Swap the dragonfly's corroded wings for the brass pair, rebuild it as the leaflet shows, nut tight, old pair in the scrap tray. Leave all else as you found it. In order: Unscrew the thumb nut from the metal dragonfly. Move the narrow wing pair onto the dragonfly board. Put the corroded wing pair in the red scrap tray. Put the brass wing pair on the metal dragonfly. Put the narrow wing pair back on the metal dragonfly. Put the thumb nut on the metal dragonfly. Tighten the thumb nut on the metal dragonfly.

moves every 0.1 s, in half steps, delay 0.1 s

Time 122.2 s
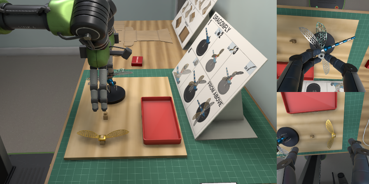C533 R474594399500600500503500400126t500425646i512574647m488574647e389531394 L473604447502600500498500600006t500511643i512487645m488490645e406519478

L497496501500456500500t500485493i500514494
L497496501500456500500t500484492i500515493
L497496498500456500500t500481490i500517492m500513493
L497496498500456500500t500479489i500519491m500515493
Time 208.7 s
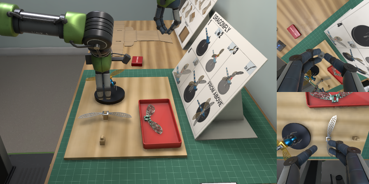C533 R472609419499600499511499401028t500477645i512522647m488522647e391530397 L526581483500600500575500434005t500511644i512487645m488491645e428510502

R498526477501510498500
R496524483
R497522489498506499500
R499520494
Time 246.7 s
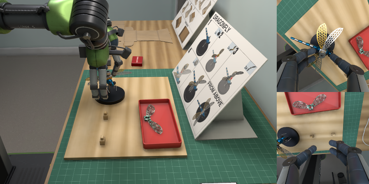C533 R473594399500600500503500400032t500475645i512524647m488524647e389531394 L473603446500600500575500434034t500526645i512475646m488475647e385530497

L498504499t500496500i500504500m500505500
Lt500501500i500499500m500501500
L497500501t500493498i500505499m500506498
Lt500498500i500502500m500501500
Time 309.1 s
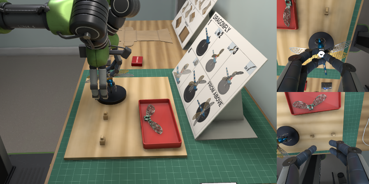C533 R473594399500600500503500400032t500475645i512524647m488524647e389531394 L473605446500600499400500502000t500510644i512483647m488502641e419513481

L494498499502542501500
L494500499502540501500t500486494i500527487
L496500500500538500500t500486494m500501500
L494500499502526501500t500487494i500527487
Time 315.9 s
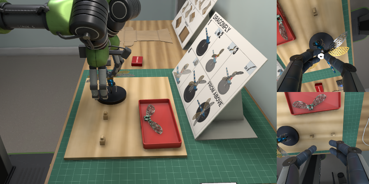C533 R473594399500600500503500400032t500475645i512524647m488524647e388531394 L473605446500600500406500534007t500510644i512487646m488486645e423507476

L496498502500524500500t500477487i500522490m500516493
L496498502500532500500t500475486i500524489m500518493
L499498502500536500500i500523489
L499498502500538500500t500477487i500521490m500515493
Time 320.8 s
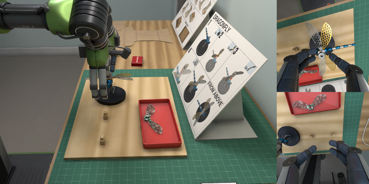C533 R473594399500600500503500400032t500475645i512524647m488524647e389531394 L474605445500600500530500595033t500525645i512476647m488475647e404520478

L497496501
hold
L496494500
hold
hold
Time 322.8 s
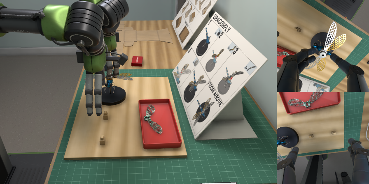C533 R471598399499600500496500400126t500426646i512574647m488574646e386531394 L474604444501600500452500588037t500528645i512474647m488474647e416511473

R486518503498508499500 L498498503500396500500
R483518504500508500500 L498498503500394500500
R483520504501510498500 L496498502499392502500
R482520503501510498500 L495496504499390502500
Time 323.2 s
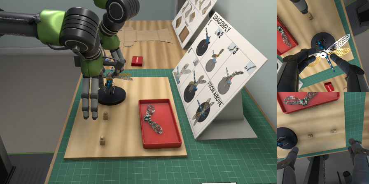C533 R469601399499600500491500400126t500425645i512574647m488574646e383531395 L474604444501600500411501545037t500528645i512474647m488474647e423506474

R483522501500510500500 L495496504499390502500
R485520502500510500500 L497496505500388500500
R485522502500510500500 L497498505498388499500
R485520502498510499500 L496500502498388499500
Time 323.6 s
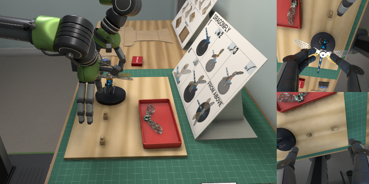C533 R466605399500600500485500401126t500425645i512574647m488574646e381532395 L474603445500600501402500482037t500528645i512474647m488474647e420511481

R485520502498510499500 L496500502498388499500
R485520502498510499500 L496498502497390501500
R485520505500508500500 L496498502497390501500
R485518505500508500500 L496498502498392499500
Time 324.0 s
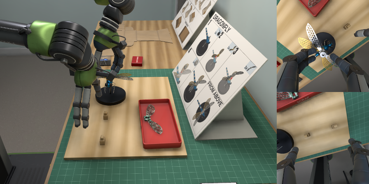C533 R464609399500600500479500402126t500425645i512574647m488574646e378532395 L474603445500600500433500426037t500528645i512474647m488474647e411519488

R485518505500508500500 L497498501500392500500
R485516502500508500500 L499498502500396500500
R486514503500508500500 L497498501498398499500
R487512502500508500500 L497500501498402499500
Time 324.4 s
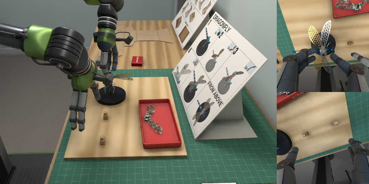C533 R462612400500600500475500403126t500425645i512574647m488574646e376532396 L474603445499600501488500401037t500528645i512474647m488474647e400525493

R489512503 L496500500499404497500
R489512503500506500500 L497500501499410497500
R490510501 L497498501499414497500
R492508502501504498500 L497498501498418499500
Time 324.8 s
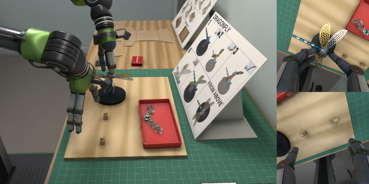C533 R460614400499600500471500404126t500425645i512574647m488574646e374532396 L473603445500600500542500409037t500528645i512474647m488474647e390529496

R494504501 L498498499498426499500
L498498499500448500500
R497500501
hold
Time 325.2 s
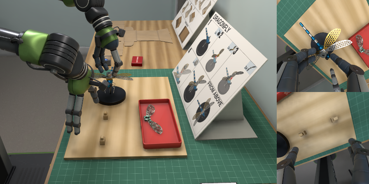C533 R460615400500600500470500405126t500425645i512574647m488574646e373532396 L474603445500600500574500432037t500528645i512474647m488474647e386530497

hold
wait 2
Rt500495498i500504498m500505498
Rt500486493i500514493m500514493
Rt500477486i500523486m500523486
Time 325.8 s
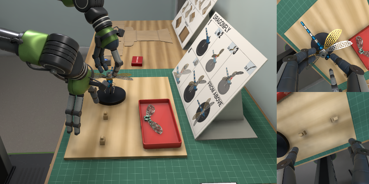C533 R459615400500600500470500405126t500424645i512575646m488575646e373532396 L473603445500600500575500434037t500528645i512474647m488474647e386530497

Rt500477484i500523484m500523484
Ri500516488m500516488
Rt500493493
Rt500497497
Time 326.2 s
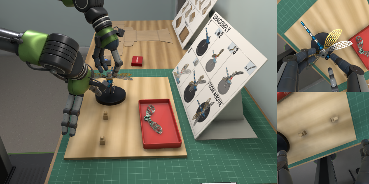C533 R459615400500600500470500405126t500400630i512599631m488599631e373532396 L473603445500600500575500434037t500528645i512474647m488474647e386530497

hold
hold
R500504507497500501500
R504510512
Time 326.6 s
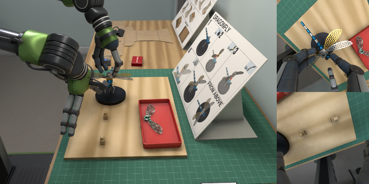C533 R460615400500600500470500405126t500397627i512602629m488601629e373532396 L473603445500600500575500434037t500528645i512474647m488474647e386530497

R506516518
R506520520
R505522522497500501500
R504522524
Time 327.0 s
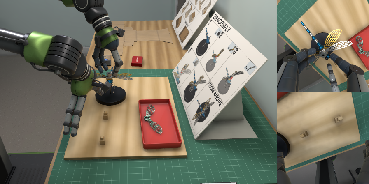C533 R461618403499600499470499405126t500397627i512602629m488601629e375532396 L473603445500600500575500434037t500528645i512474647m488474647e386530497

R505522522
R505522522
R505522519
R503522518
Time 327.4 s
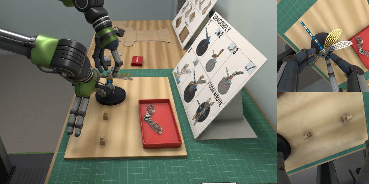C533 R462622407499600498470498405126t500397627i512602629m488601629e378532396 L473603445500600500575500434037t500528645i512474647m488474647e386530497

R502518515498500499500
R502516513
R502514508
R500514504
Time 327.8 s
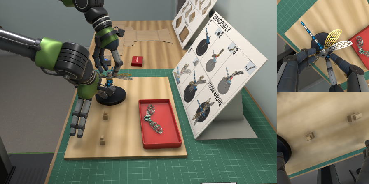C533 R463626409499600497470497405126t500397627i512602629m488601629e380532396 L473603445500600500575500434037t500528645i512474647m488474647e386530497

R499512502
R499512502
R499510502
R499508502
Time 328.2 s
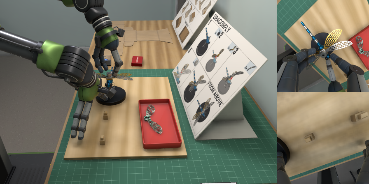C533 R463628409499600497470497405126t500396626i512602629m488601629e381532396 L473603445500600500575500434037t500528645i512474647m488474647e386530497

R497508501
Rt500502501
R497506501
hold
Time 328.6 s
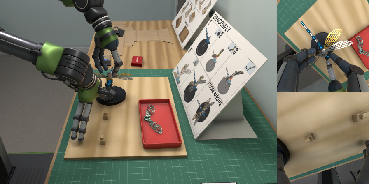C533 R463629409500600499470499405126t500396626i512602629m488601629e382532396 L473603445500600500575500434037t500528645i512474647m488474647e386530497

Rt500501501
hold
hold
Lt500495500i500505500m500505500
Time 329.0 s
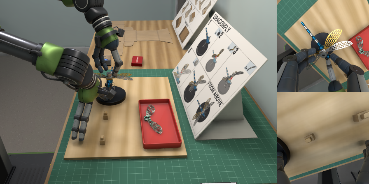C533 R463629409500600499470499405126t500396626i512602629m488601629e382532396 L473603445500600500575500434037t500528645i512474647m488474647e386530497

R497506501 L498502499
R497508501 L498504499t500495500i500505500m500505500
Rt500503502 L499506497t500497499i500502499
R497510501 Lt500489496i500508497m500509497
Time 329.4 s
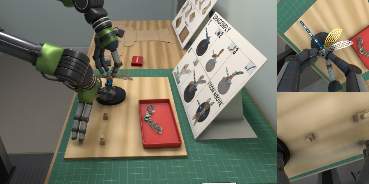C533 R463629409500600500470500405126t500396626i512602629m488601629e382532396 L473604445500600500575500434027t500523645i512479647m488479647e386530496

L502502497t500496499i500503499m500503499
L501500498t500490497i500508498m500508497
Lt500502501i500498501m500499501
Lt500504502i500497502m500497502
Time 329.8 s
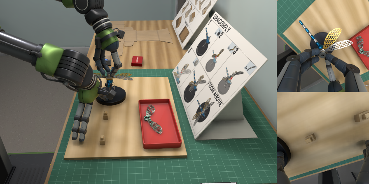C533 R463629410501600501470501405126t500398627i512602629m488601629e382532396 L474604444500600500575500434013t500515643i512485644m488485645e387529496

R495510497492502505500 Lt500507503
Lt500504502m500497501
Rt500501500
Lt500499500
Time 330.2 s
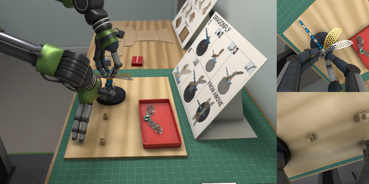C533 R463629410501600501470501405126t500398627i512602629m488601629e382532396 L473604444500600500575500434023t500521646i512481647m488481647e387529496

Lt500499500
Rt500499500 L501500498
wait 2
Rt500503502
Rt500504503
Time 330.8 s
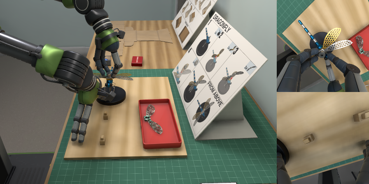C533 R463630409500600501470501405126t500394624i512602629m488601629e382532396 L474604444500600500575500434022t500520646i512481647m488481647e387529496

Rt500505504
Rt500505503
Rt500504503
L502500501
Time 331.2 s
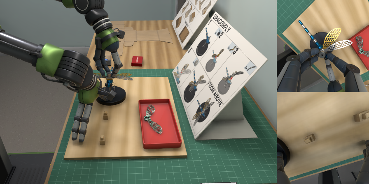C533 R463629410500600501470501405126t500397626i512602629m488601629e383531396 L474604444500600500575500434022t500520646i512481647m488481647e387529496

L502500501
R495510497
L499500502
hold
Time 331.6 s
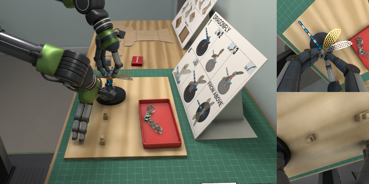C533 R463629410500600501470501405126t500397627i512602629m488601629e383531396 L474605444500600500575500434022t500520646i512481647m488481647e387529496

Rt500502501
hold
Lt500495500i500504500m500504500
Lt500494500i500505500m500505500
Lt500494500i500505500m500505500
Lt500494500i500505500m500505500
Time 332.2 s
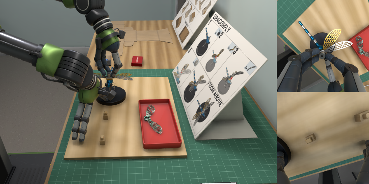C533 R463629410500600501470501405126t500398627i512602629m488601629e382531396 L474605445500600500575500434015t500516646i512484647m488484647e387529496

Rt500501500 Lt500499500i500505500m500505500
Lt500494498i500503499m500504499
Lt500484492i500510495m500511495
Lt500475486i500516492m500518491
Rt500500499 Lt500477487m500517492
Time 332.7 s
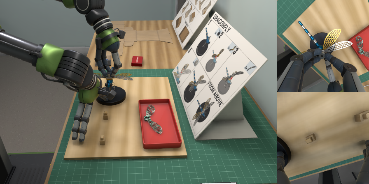C533 R463629410500600501470501405126t500398627i512602629m488601629e382531396 L474605445500600500575500434008t500513645i512489646m488488646e387529496

Lt500477487i500515493m500517492
L497498501500502500500t500475486i500517492m500519491
Rt500499499 L497498501500510500500t500474485i500518491m500520490
L497498501500520500500i500519491
L497498501498530499500
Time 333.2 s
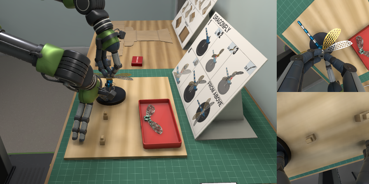C533 R463629410500600501470501405126t500398627i512602629m488601629e382532396 L474605444500600500574500432006t500512644i512489645m488488646e387529496

L497496501498534499500
L497496501498536499500
L499498502500538500500
L497496501500538500500
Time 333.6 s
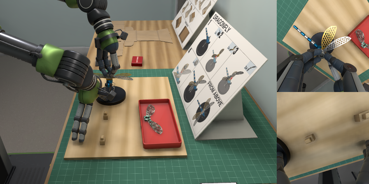C533 R463629410500600501470501405126t500396626i512602629m488601629e382532396 L474605444500600500560500420006t500511644i512489646m488489646e388529496

L497496501500540500500
Rt500501501 L497496501500540500500
L500496500500540500500
Rt500502501 L500496500500540500500
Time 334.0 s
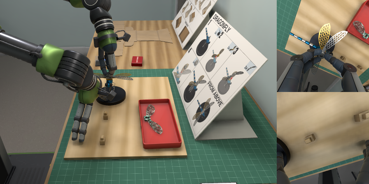C533 R463629410500600501470501405126t500396626i512602629m488601629e382532396 L474605444500600500541500409006t500511644i512489646m488489646e391528496

Rt500503502 L497496501498542499500
L497496501498542499500
L497496501500542500500
Rt500502501 L497496501500542500500
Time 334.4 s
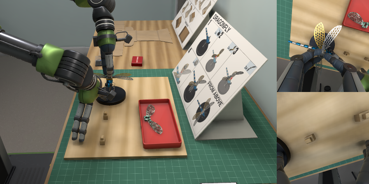C533 R463629410500600501470501405126t500397627i512602629m488601629e382532396 L474605444501600500518500402005t500511644i512489646m488489646e394527495

L499496502500544500500
L499496502499544502500
L499496502499544502500
L499496502500542500500
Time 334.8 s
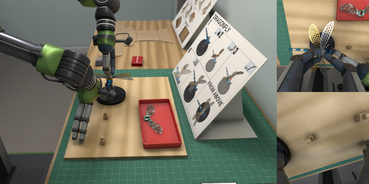C533 R463629410500600501470501405126t500397627i512602629m488601629e382532396 L474605444500600500493500400005t500511644i512489646m488489646e398526494

L497496501500544500500
L497496501500544500500
Rt500501500 L499496502500544500500
L499496502500542500500
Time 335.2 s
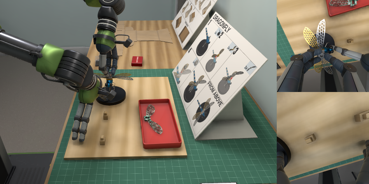C533 R463629410500600501470501405126t500398627i512602629m488601629e382532396 L473605444500600500468500405005t500511644i512489646m488489646e402524492

L499496502500542500500
L499496502500542500500
Rt500499500 L499496502500542500500
L499496502500542500500
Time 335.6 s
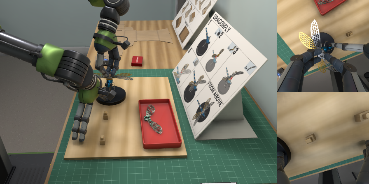C533 R463629410500600501470501405126t500398627i512602629m488601629e382532396 L473605444500600500445500416005t500511644i512489646m488489646e407522490

Rt500501501 L499496502502542501500
L499496502500540500500
Rt500505503 L499496502500540500500
Rt500505504 L499496502500538500500
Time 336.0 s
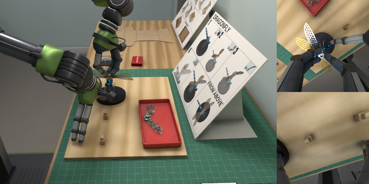C533 R463630409500600500470500405126t500394624i512602629m488601629e382532396 L473605444500600500427500432005t500511644i512489646m488489646e411519488

Rt500505503 L499498502500538500500
Rt500503502 L499496502500536500500
L499496502500536500500
L499496502502536501500
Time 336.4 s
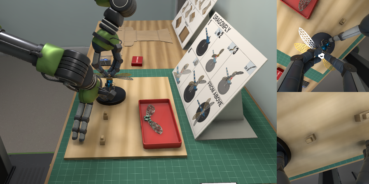C533 R463629410500600501470501405126t500398627i512602629m488601629e382531396 L473605444500600499414500450005t500511644i512489646m488489645e415516486

L499496502502532501500t500475486i500520490
L499496502500522500500
L499496502500512500500
Rt500501501
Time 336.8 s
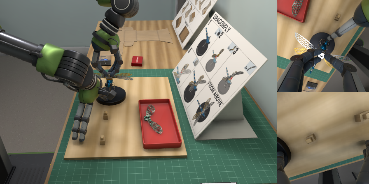C533 R463629410500600501470501405126t500398627i512602629m488601629e382532396 L473605445500600500406500467005t500511644i512489646m488489645e418514483

hold
hold
hold
hold
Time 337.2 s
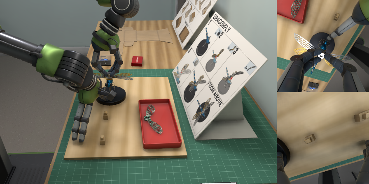C533 R463629410500600501470501405126t500396625i512602629m488601629e382532396 L473605445500600500405500469005t500511644i512489646m488489645e418513483

Rt500504503 L499496502500508500500
L499496502500518500500
L499496502500526500500
Rt500504503 L500496500500530500500
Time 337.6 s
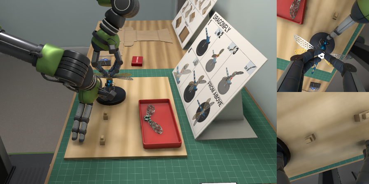C533 R463629410500600501470501405126t500397626i512602629m488601629e382532396 L473605445500600500403500474005t500511644i512489646m488489645e419513483

L499496502500534500500
L499496502500536500500
L499496502500538500500
L500496500500538500500
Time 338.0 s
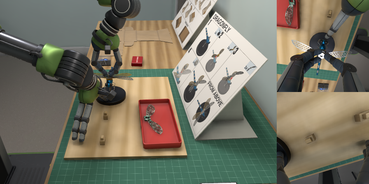C533 R463629410500600501470501405126t500397627i512602629m488601629e382532396 L473605445500600500400500493005t500511644i512489646m488489645e421511480

L500496500500538500500
L500496500500540500500
L499496502500540500500
L499496502500542500500
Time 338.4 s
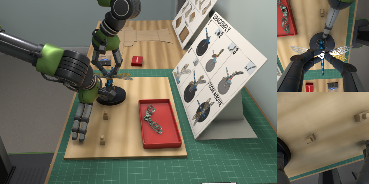C533 R463629410500600501470501405126t500397627i512602629m488601629e382532396 L473605445500600500401500516005t500511644i512489646m488489645e423508478

L499496502500542500500
L499496502501542498500
Rt500503502 L499496502501542498500
L499496502500542500500
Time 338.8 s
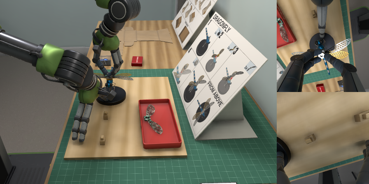C533 R463629410500600501470501405126t500397627i512602629m488601629e382532396 L473605445500600500408500539005t500511644i512489646m488489645e424506475

L499496502502542501500
L499496502502540501500
L499496502500540500500
L499496502500538500500
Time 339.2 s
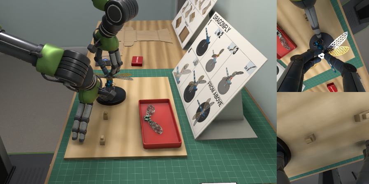C533 R463629410500600501470501405126t500397627i512602629m488601629e382532396 L473605445500600500420500560005t500511644i512489646m488489645e423505473

Rt500502502 L499496502500538500500t500476487i500521489m500520490
L499496502501536498500
L499496502501536498500
L499496502501534498500
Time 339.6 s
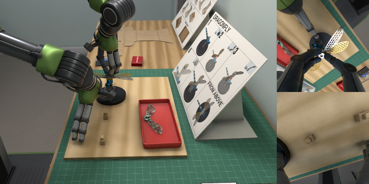C533 R463629409500600501470501405126t500396625i512602629m488601629e382532396 L473605445500600500435500576005t500511644i512489645m488489645e421507472

L497496501500532500500
Rt500505504 L497496501500528500500
L497496501500520500500
Rt500505504
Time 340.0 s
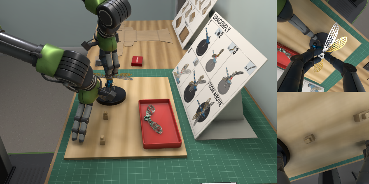C533 R463629409500600501470501405126t500396626i512602629m488601629e382532396 L473605445500600500450500587005t500511644i512489645m488489645e418509473

hold
Rt500505503
hold
Rt500504503
hold
